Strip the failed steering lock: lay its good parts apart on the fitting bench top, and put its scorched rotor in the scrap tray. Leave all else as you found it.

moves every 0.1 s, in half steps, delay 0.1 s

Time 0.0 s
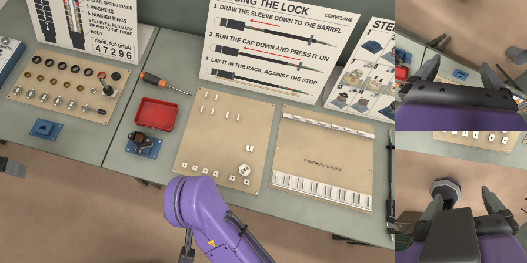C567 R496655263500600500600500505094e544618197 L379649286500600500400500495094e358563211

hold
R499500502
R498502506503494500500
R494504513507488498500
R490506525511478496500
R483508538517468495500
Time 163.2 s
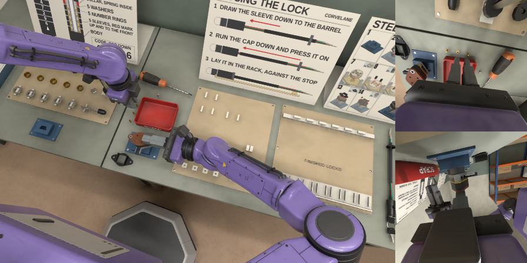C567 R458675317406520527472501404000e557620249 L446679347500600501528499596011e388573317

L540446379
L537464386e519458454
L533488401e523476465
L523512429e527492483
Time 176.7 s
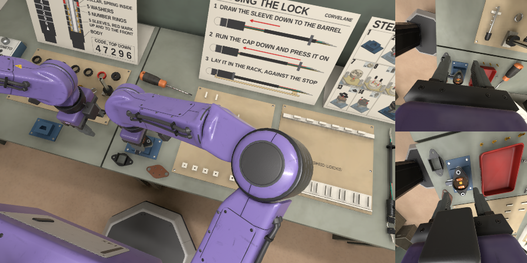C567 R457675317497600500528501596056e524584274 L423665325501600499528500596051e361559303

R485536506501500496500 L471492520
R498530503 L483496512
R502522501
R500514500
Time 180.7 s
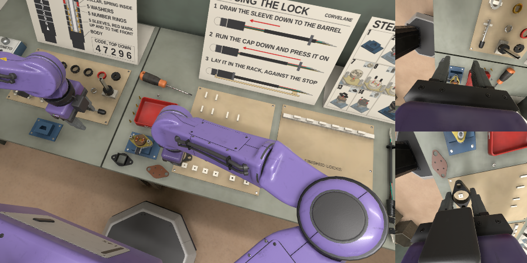C567 R488676303499600501528500596043e546583254 L417664328500600500528500596051e354561302

R628518439e571542375
R628518439e562554368 L500500500
R627520440e551566362
R629520441e539578355
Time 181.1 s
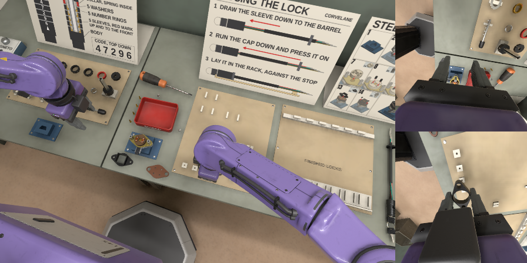C567 R510680292499600501528500596043e559590232 L418664328500600500528500596051e354561302

R629520441e525598353
R630518440e505618358
R628520439
R623524442
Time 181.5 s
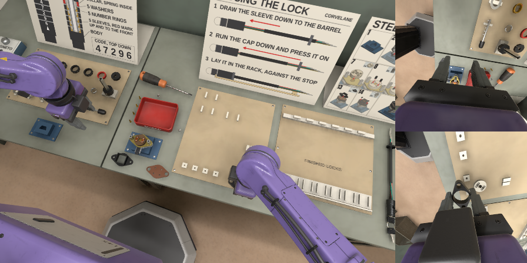C567 R532683282499600501528499596043e564607207 L418664329500600500528500596051e354561302

R604540450
R582554461
R551558474
R526548487
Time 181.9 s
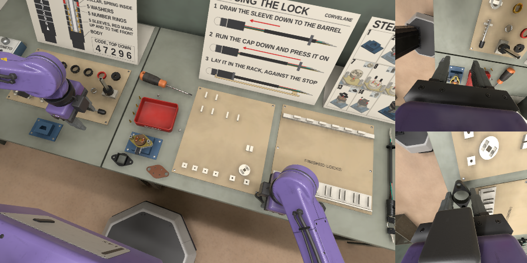C567 R550689273499600501528500596043e559628190 L418664328500600500528500596051e354561302

R508530496
hold
hold
hold
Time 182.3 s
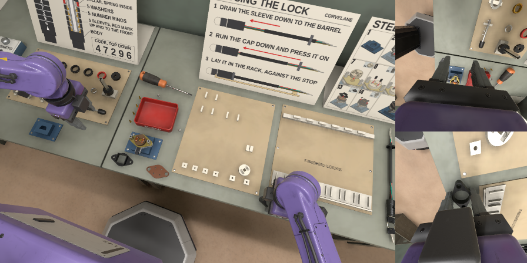C567 R553695272500600500528500596043e558629189 L418664328500600500528500596051e354561302

R500500500500500500515
R500500500500500500508
R500496500 L504502498500500500474
R500478500 L523506493
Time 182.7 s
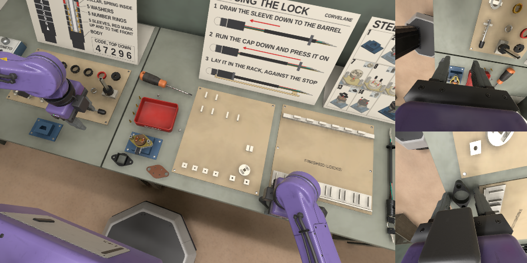C567 R553695272500600500528500596052e558629189 L418664328500600500528500596051e354561302

R497454500500500503500 L550514486
R483422509505500517500 L581524478
R464402523509500533500 L606532472500502500500
R434400542514500547500 L620536465
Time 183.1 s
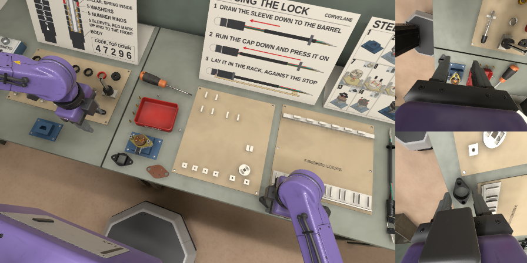C567 R552688272497600501528500596051e558630188 L424666327499600500527500596050e362560304

R412406555513500551500 L622540462e621518525
R398412564514500552500 L606544467
R392414568514498552500 L581548475
R391416566514498552500 L548544485
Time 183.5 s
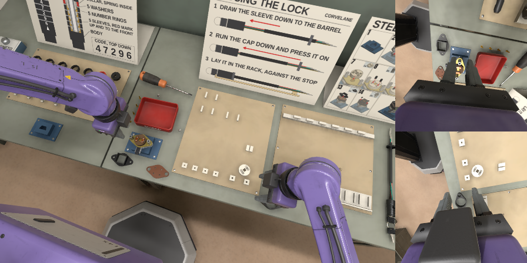C567 R540672280470595509528500596051e561624192 L445672321499600500528500596025e383562308

R398418564514500550500 L523536493
R414430554513500541500 L507526498
R434446542511502532500 L500520500
R462468526507502521500 L500512500
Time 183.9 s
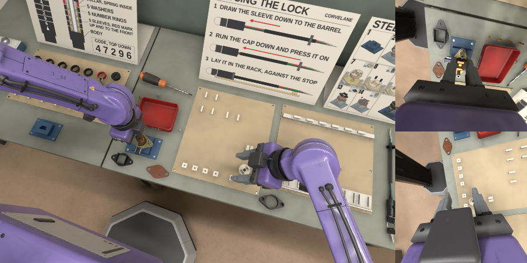C567 R522658291445582515527500596051e563613200 L451679319499600500528500596025e392565310

L500506500
L500502500
hold
R497500500500500500500
